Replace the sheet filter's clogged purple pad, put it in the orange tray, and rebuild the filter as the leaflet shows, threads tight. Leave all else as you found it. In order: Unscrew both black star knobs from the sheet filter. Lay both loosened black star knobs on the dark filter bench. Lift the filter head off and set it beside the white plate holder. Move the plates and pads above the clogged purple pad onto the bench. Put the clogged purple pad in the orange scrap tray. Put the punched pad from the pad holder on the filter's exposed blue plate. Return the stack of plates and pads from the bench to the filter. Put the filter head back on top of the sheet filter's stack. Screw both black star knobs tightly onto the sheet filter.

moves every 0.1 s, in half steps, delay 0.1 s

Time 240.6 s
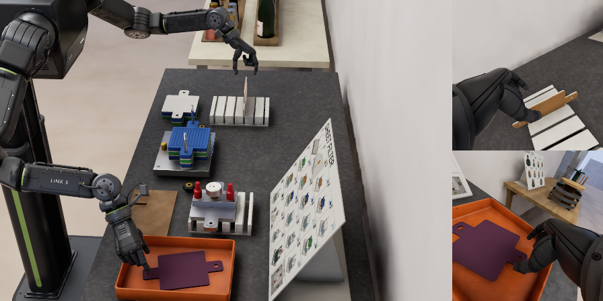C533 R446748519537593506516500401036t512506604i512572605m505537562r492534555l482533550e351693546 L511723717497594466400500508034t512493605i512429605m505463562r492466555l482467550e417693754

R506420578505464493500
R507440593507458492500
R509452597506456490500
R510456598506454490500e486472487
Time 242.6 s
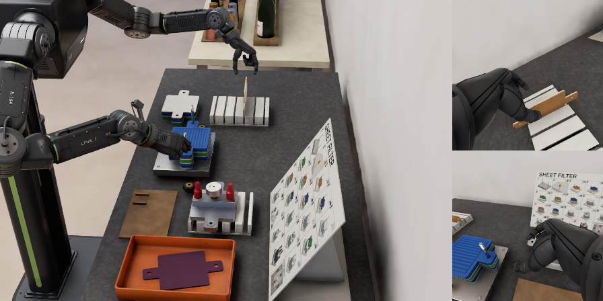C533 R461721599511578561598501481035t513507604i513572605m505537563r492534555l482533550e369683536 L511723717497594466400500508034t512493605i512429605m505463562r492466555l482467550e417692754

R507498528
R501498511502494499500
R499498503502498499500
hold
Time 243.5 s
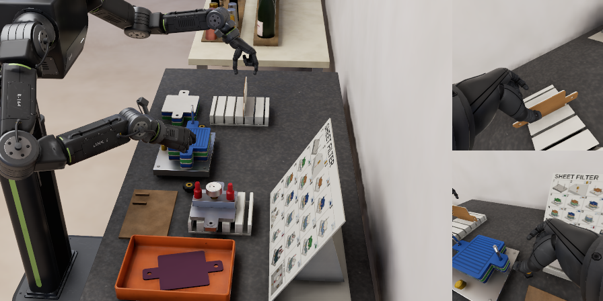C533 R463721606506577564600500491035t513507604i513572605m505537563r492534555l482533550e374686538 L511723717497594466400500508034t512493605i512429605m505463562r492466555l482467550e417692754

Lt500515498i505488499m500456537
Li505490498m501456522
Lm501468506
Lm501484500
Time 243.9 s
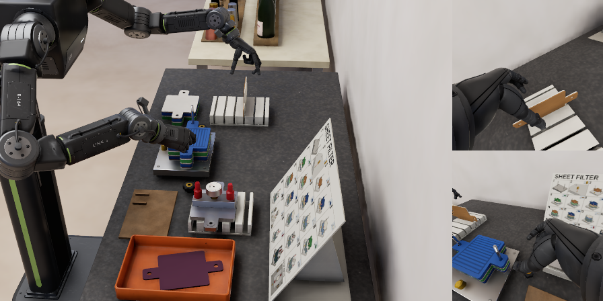C533 R463721606506577564600500491035t513507604i513572605m505537563r492534555l482533550e374686538 L511723717497594466400500508076t512508604i518413605m505426605r492466555l482467550e417692754

hold
Lm500498500
L497502499t500494501i500503501m500503500
L496516500t500488501i500508501m500509500
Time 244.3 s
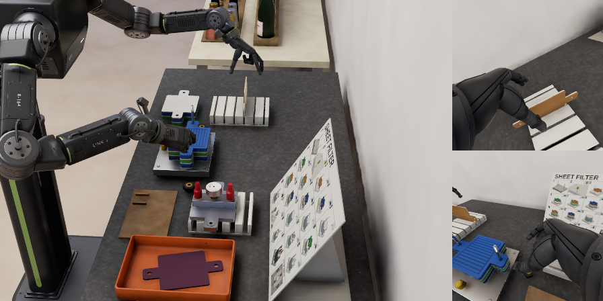C533 R463721606506577564600500491035t513507604i513572605m505537563r492534555l482533550e374686538 L511723717497594466400500508081t512510603i520411604m505410605r492466555l482467550e417692754

L496530502t500485501i500511501m500512500
L496540502t500488500i500512500m500512500
L496542502t500489500i500511500m500512500
L496540500t500487500i500511500m500512500
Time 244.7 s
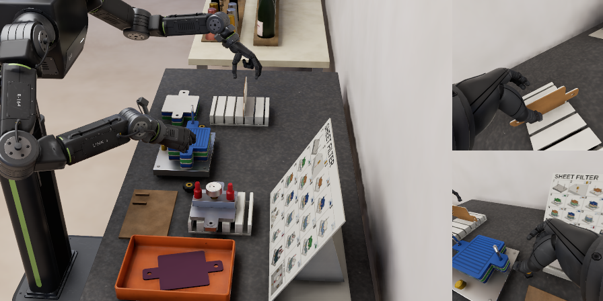C533 R463721606506577564600500491035t513507604i513572605m505537563r492534555l482533550e374686538 L511728717497594466400500508057t513494605i520424605m505424605r492466555l482467550e417694753

L496538500t500492500i500512500m500512500
L497526499t500494500i500511500m500511500
Lt500496500i500505500m500505500
Li500505500m500504500
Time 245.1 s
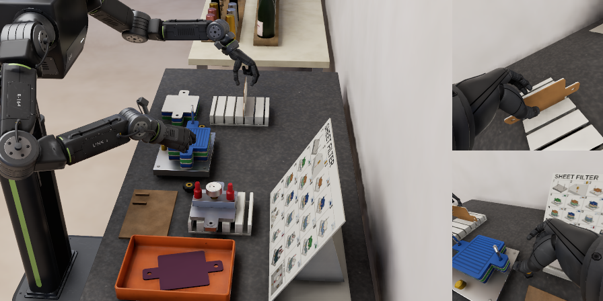C533 R463721606506577564600500491035t513507604i513572605m505537563r492534555l482533550e374686538 L511734717497594466400500508035t513485605i520437606m505437605r492466555l482467550e416696752

Lt500499500i500501500m500501500
Lt500496499i500504499m500504499
Lt500498500i500501500m500501500
Lt500495500i500505500m500505500
Lm500504500
Lt500495500i500505500m500505500
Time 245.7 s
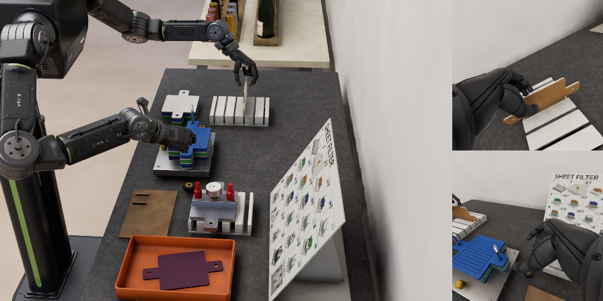C533 R463721606506577564600500491035t513507604i513572605m505537563r492534555l482533550e374686538 L511735717497594466400500508024t513479604i520442605m505442605r492466555l482467550e416696751

Lt500496500i500505500m500505500
Lt500496500i500505500m500505500
Lt500496500i500505500m500505500
Lt500495500i500506500m500505500
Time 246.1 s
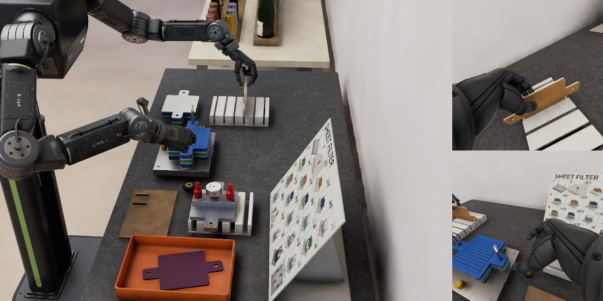C533 R463721606506577564600500491035t513507604i513572605m505537563r492534555l482533550e374686538 L511734717497594466400500508014t513475605i520448605m505448605r492466555l482467550e416696751

Lt500495500i500506500m500505500
Lt500495500i500506500m500505500
Lt500495500i500505500m500505500
Lt500496499i499503499m500501499
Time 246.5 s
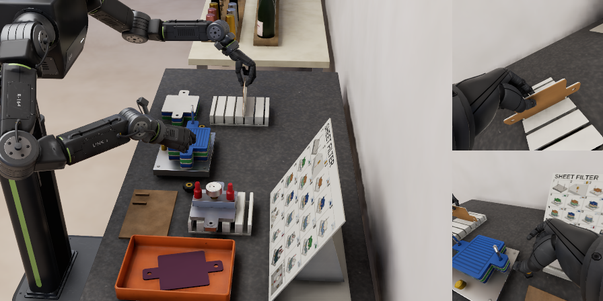C533 R463721606506577564600500491035t513507604i513572605m505537563r492534555l482533550e374686538 L511734717497594466400500508002t513469605i520455606m505454606r492466555l482467550e416696751

Lt501490496i498505497m500503497r500500499l501500499
Lt502484493i498506497m499505496r500500497l501500498
Li499505497
Lt502482493i499507497m499506498l501500498
Lr499500498l501500498
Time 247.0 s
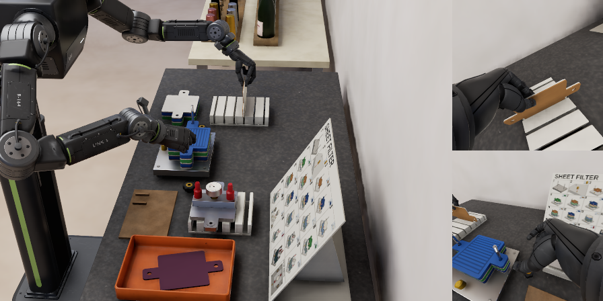C533 R463721606506577564600500491035t513507604i513572605m505537563r492534555l482533550e374686538 L511734717497594466400500508000t513469604i520457606m505456604r492466552l483467548e416696751

L496498502t502483494r499500498
L496488502
L496476502r500500498l500500498
L498462501
L498452501
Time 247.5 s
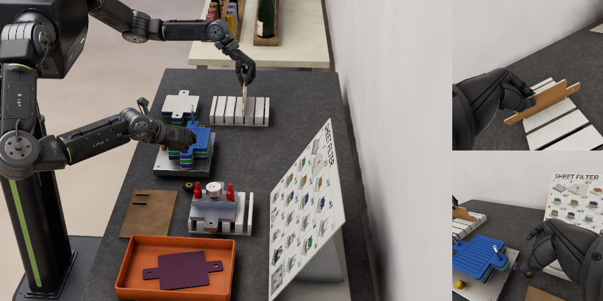C533 R463721606506577564600500491035t513507604i513572605m505537563r492534555l482533550e374686538 L511734717497594466400500508000t513469605i521458605m505457605r491466550l483467546e416695752

L497444499r500499498l500499499
L496432500
L487422500
L475420499
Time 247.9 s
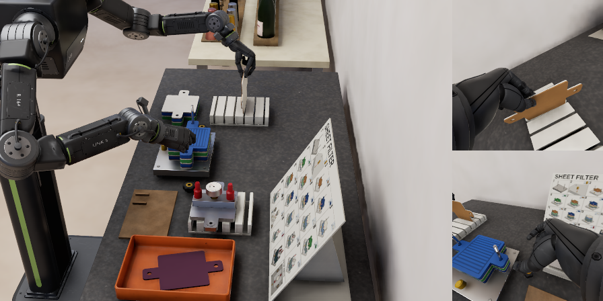C533 R463721606506577564600500491035t513507604i513572605m505537563r492534555l482533550e374686538 L511725717497594466400500508000t512469605i520459605m505457605r492466548l482466544e417693754

L470430502500502500500r500499499l500499499
L471446501
L481466503
hold
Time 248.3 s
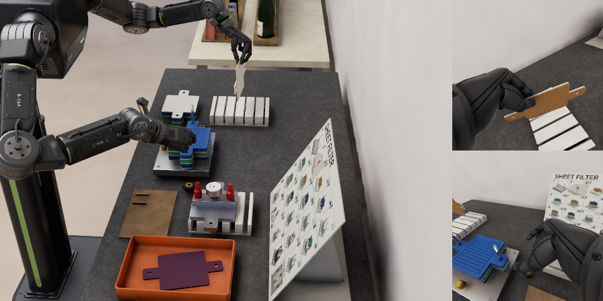C533 R463721606506577564600500491035t513507604i513572605m505537563r492534555l482533550e374686538 L507713718498594466400500508000t512469605i520459605m505456605r492465547l482466543e415690758

L496494500
hold
hold
hold
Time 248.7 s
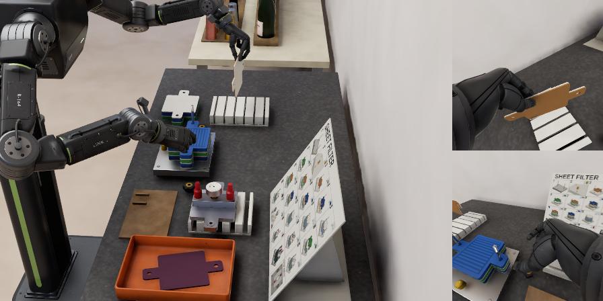C533 R463721606506577564600500491035t513507604i513572605m505537563r492534555l482533550e374686538 L506711718497594466400500508000t512469605i520459605m505456605r492465547l482465543e415689759

hold
Lt503482493r500499500l501501501
Li498504498
hold
Ll501501501
hold
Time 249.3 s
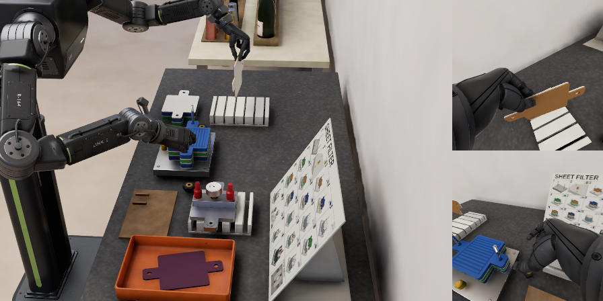C533 R463721606506577564600500491035t513507604i513572605m505537563r492534555l482533550e374686538 L506711718497594466400500509000t512469605i520458605m505456605r492464547l482466544e415689759

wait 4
L489494492499498489500
L478490480497496477500
L464486465494496462500
L449482450492496454500
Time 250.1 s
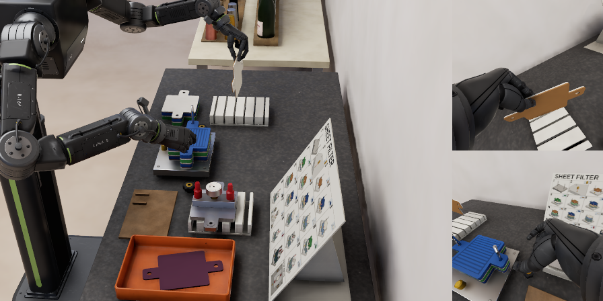C533 R463721606506577564600500491035t513507604i513572605m505537563r492534555l482533550e374686538 L504710716505594465401508507000t512469605i520458605m505456605r492464548l483467545e413690760

L440482436491496446500
L432484425490494442500
L427490418490494440500
L424494413489494438500
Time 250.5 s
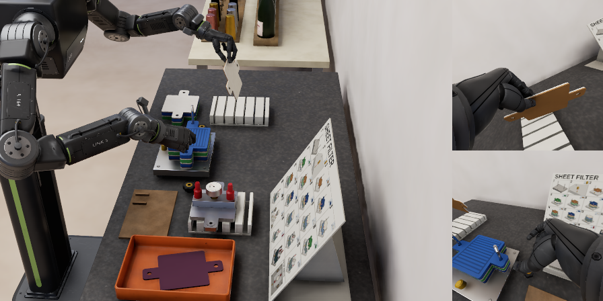C533 R463721606506577564600500491035t513507604i513572605m505537563r492534555l482533550e374686538 L496707705534586462407538503000t512469605i520458605m505456605r492464548l483467545e399698760

L420500410489494438500
L420506409489494438500
L417512408490494440500
L415518404491494439500
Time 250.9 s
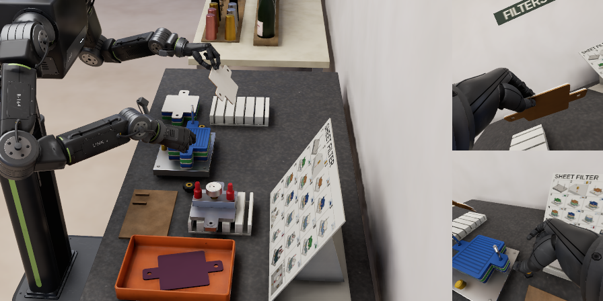C533 R463721606506577564600500491035t513507604i513572605m505537563r492534555l482533550e374686538 L484707690562566458426567497000t512469605i520458605m505456605r492464548l483467545e378713744

L416526402491492439500
R498500501 L417534399490492437500
L418540396490494440500e415488352
L418542396490496440500e451486395
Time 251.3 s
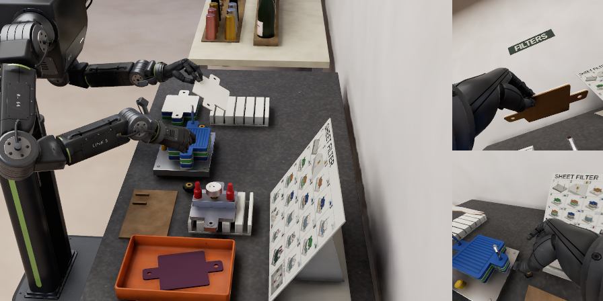C533 R463721606506577564600500491035t513507604i513572605m505537563r492534555l482533550e374686538 L471710674583539459454588490000t512469605i520458605m505456605r492464548l483467545e356718715

L420542401491494444500e482492439
L426540412491494448500e510502472
L438534428492494457500e525508492
L452526446494496467500e531512500
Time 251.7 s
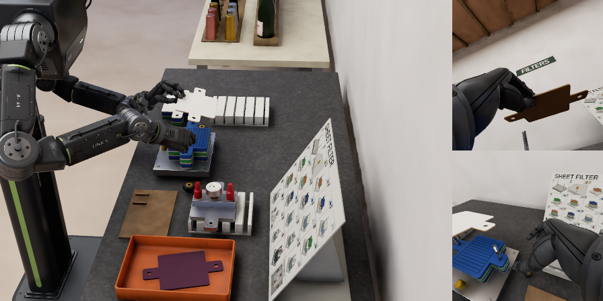C533 R463721605506577564600500491035t513507604i513572605m505537563r492534555l482533550e374686538 L458716657592508461485598485000t512469605i520458605m505456605r492464548l483467545e350716701

L470516468496498479500
L486508485
hold
hold
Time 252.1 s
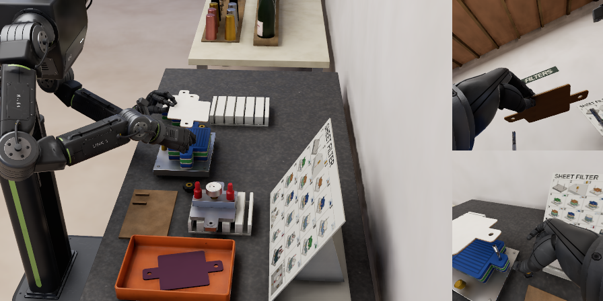C533 R463721605506577564600500491035t513507604i513572605m505537563r492534555l482533550e374686538 L453718652592497462496598483000t512469605i520458605m505456605r492464548l483467545e353717701

L498500501500502500500
hold
L497504504
L497508504501502502500e503502514
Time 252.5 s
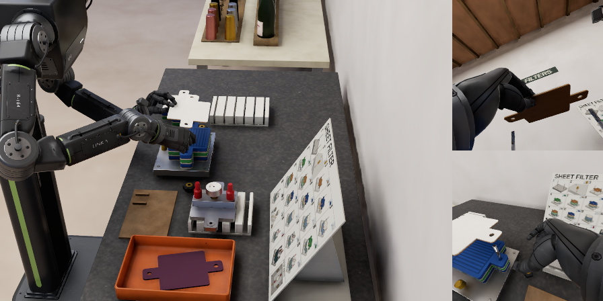C533 R463721605506577564600500491035t513507604i513572605m505537563r492534555l482533550e374686538 L453718652592497461496598483000t512469605i520458605m505456605r492464548l483467545e354718701

L496514505503504505500e505502522
L496516505502506508500e505502527
L496516505e504502521
hold
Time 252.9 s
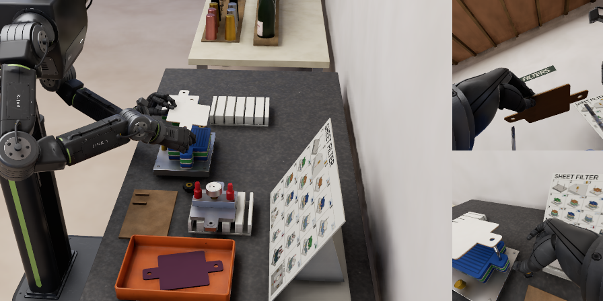C533 R463721605506577564600500491035t513507604i513572605m505537563r492534555l482533550e374686538 L453721652591500459493598484000t512468605i520458606m505456605r492464548l483467545e354718704

hold
hold
hold
L496504502502500499500
L496508502501500497500e510504511
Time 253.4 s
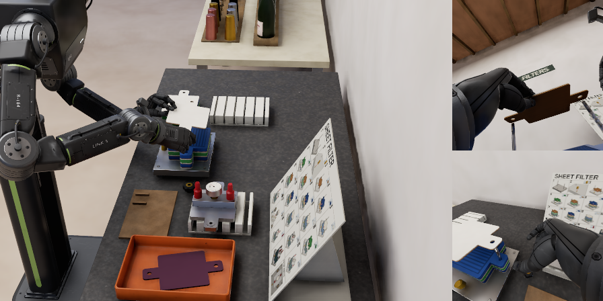C533 R463721605506576564600500491035t513507604i513572605m505537563r492534555l482533550e374686538 L453722652591501459492598484000t512468605i520458606m505456605r492464548l483467545e355718705

L496510502e514504513
L496512502501500497500e516504514
L498512501e511502508
L498514501e509502504
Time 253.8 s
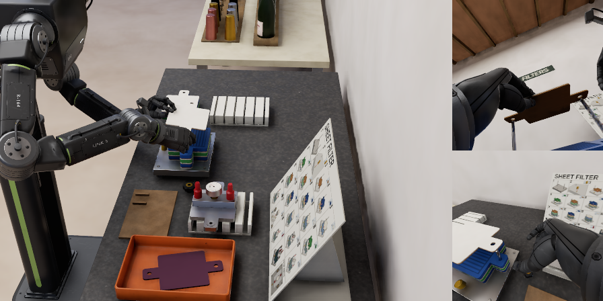C533 R463721605506577564600500491035t513507604i513572605m505537563r492534555l482533550e374686538 L452724652591500459493599485000t512468605i520458606m505456605r492464548l483467545e356719707

L498512501
L497512504
hold
L499504503
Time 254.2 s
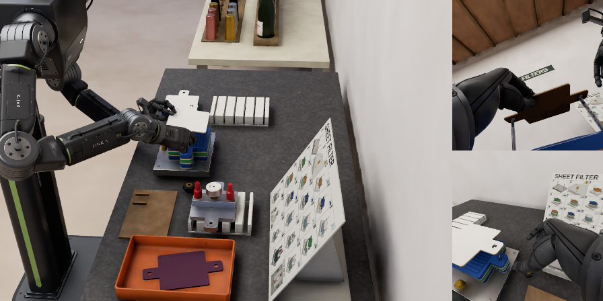C533 R463721605506577564600500491035t513507604i513572605m505537563r492534555l482533550e374686538 L452726652591500459493599485000t512468605i520458606m505456605r492464548l483467545e358719707

hold
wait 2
L497506504
L497514504
L499520503500500504500
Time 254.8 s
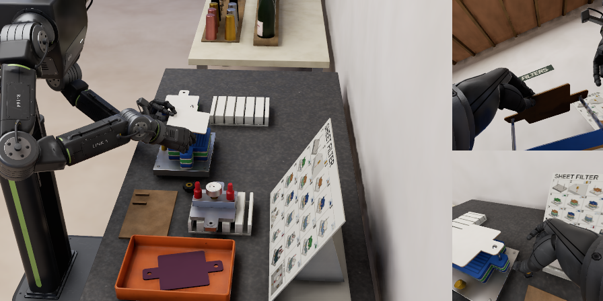C533 R463721605506577564600500491035t513507604i513572605m505537563r492534555l482533550e374686538 L453727652591500459493599485000t512468604i520458606m505456605r492464548l483467545e358719707

L501520502501500511500
L501524502501500515500
L499528503501500515500
L499530503501500515500
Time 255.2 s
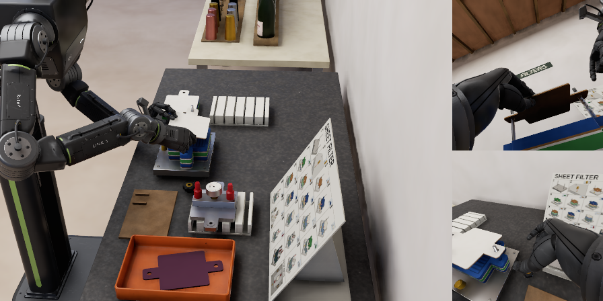C533 R463721605506577564600500491035t513507604i513572605m505537563r492534555l482533550e374686538 L453730652591504459489598485000t512468604i520458606m505456605r492464548l483467545e358719707

L499528503502500517500
L499522503502500521500
L499516503502500526500
L499512503502500530500
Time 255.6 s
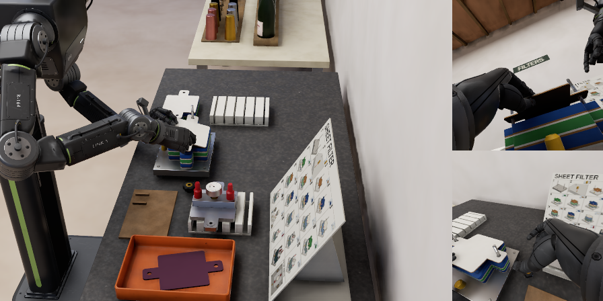C533 R463721605506577564600500491035t513507604i513572605m505537563r492534555l482533550e374686538 L453736652590514459479597486000t512468604i520458606m505456606r492464548l483467545e357719707

L498510501502500530500
L496506502500500522500
hold
L497500504500500504500
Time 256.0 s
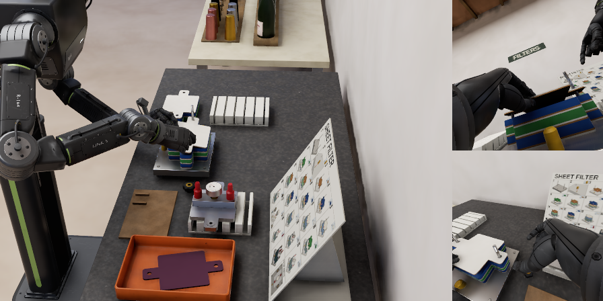C533 R463721605506576564600500491035t513507604i513572605m505537563r492534555l482533550e374686538 L453738652586529459463592488000t511468604i520458605m505455606r492464548l483467545e352717706

L499500503
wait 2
Lm500505497l500501501
Lt503487495i499504498m500504498
L496498502t501496499i500501500m500502500
L492498502t500501500i500499500m500500501l500499499
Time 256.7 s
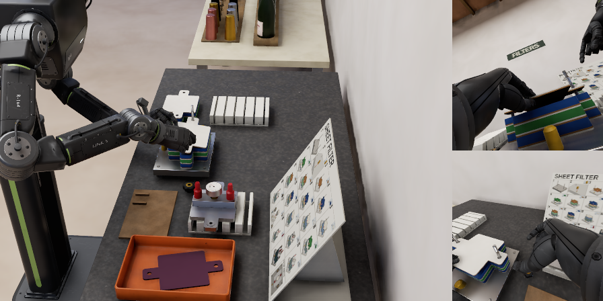C533 R463721605506577564600500491035t513507604i513572605m505537563r492534555l482533550e374686538 L453739652586531459462592488000t511468604i520458605m505454605r492464548l483468545e351717706

L488500504t500501500i500498501m500499500l500499499
L486502503t500501500i500497501m500498500
L482504505t500501499i500496500m500497499
L479506504t501504499i500491501m500495499r500501501l501500501
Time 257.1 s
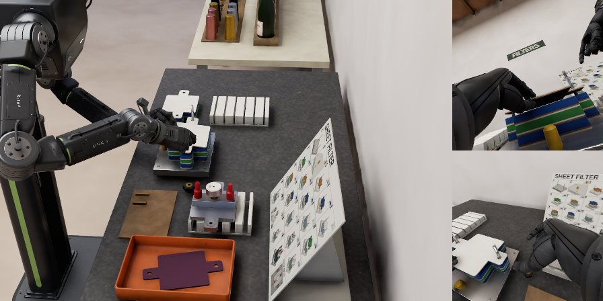C533 R463721605506577564600500491035t513507604i513572605m505537563r492534555l482533550e374686538 L452739652586531459461591488004t511471605i519457606m505453606r492464547l482467544e350717706

L479506504i500492500r500500503l500500503
L479504504t501502500m500498500r500502505
L475500504i501494499r500501503
L469494505t501498500i501498499r500502503l500500501
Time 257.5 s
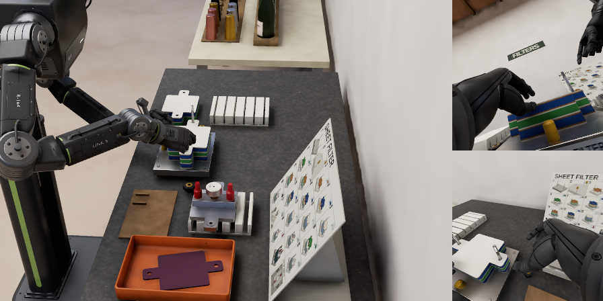C533 R463721605506577564600500491035t513507604i513572605m505537563r492534555l482533550e374686538 L448740652586531459461591488012t512475604i519451606m505449605r492464550l482467547e348716707

L464480505r500501503l500500501
L464466505t501498500l500500501
L471456506i500501500l500500501
L479454504r500500501l500500501
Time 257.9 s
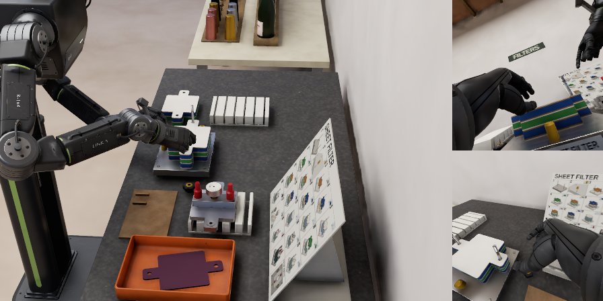C533 R463721605506576564600500491035t513507604i513572605m505537563r492534555l482533550e374686538 L443737653586531459461591488011t512473604i520449605m505449605r492466554l482467548e343713708

L488466504l500500501
Ll501500501
L497492504
hold
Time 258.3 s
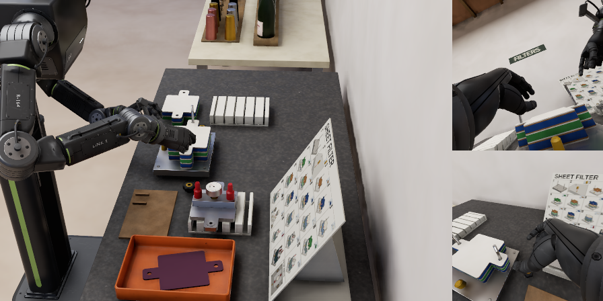C533 R463721605506576564600500491035t513507604i513572605m505537563r492534555l482533550e374686538 L441731653586531459461591488010t513472604i520449606m505449605r492466555l482467549e339711709

hold
hold
L501488520501500506500
L504474538501502515500
R497498504 L506456564503504528500
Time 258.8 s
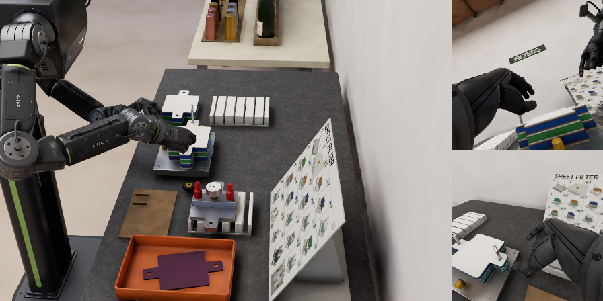C533 R463721605506576564600500491035t513507604i513572605m505537563r492534555l482533550e374686538 L441730654586531459461591488011t513472604i520449606m505449605r492466555l483467550e338711709

L511444582503506537500
R495494507 L516446593504506543500
R493490513 L524452595503506546500
R489486517503500501500 L533464591503508546500
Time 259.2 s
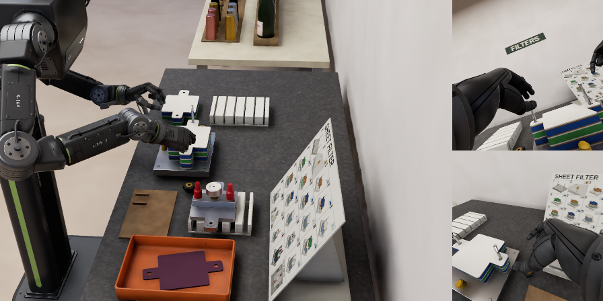C533 R462721606506576564600500491035t513507604i513572605m505537563r492534555l482533550e374686538 L442723666576548457443582491010t513472604i520449606m505449605r492466555l483467550e332706715

R489484522 L540472587504508547500
R488482524 L544480585504508547500
R488482524502500499500 L546484585506506546500e567536547
R487482527504500498500 L546486585506506546500e589532587
